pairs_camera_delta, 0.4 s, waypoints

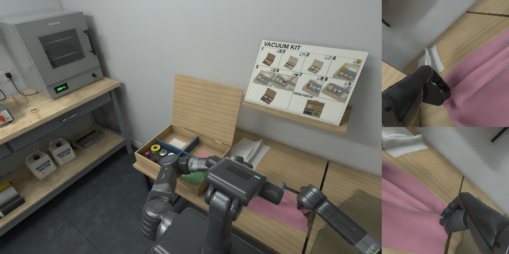R 477 342 920, 6 80 60, 57 -52 64, 0, tips 14 36 125, 18 50 125, 4 49 125, -13 47 122, -28 49 110. L 270 265 1042, 6 79 61, -61 51 -61, 0, tips 14 -36 124, 17 -49 125, 5 -49 125, -12 -47 122, -27 -49 109. Base. Camera 903, -6 -80 -60

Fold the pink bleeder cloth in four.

R: position x=+0 y=-1 z=+0 rotation rx=+0.0 ry=-0.1 rz=-0.5 thumb thumb_x=+4 thumb_y=+27 thumb_z=-11 index index_x=+1 index_y=-16 index_z=-7 middle middle_x=+1 middle_y=-6 middle_z=-3 ring ring_x=+0 ring_y=+1 ring_z=+0 little little_x=+0 little_y=+0 little_z=+0 | L: position x=+0 y=-1 z=-1 rotation rx=+0.5 ry=-0.1 rz=-0.4 grip=+1 thumb thumb_x=+4 thumb_y=-24 thumb_z=-9 index index_x=+3 index_y=+14 index_z=-6 middle middle_x=+0 middle_y=+7 middle_z=-4 ring ring_x=+0 ring_y=+0 ring_z=+0 little little_x=+0 little_y=+0 little_z=+0 | base forward=-1 left=+0 turn_left=+0.0
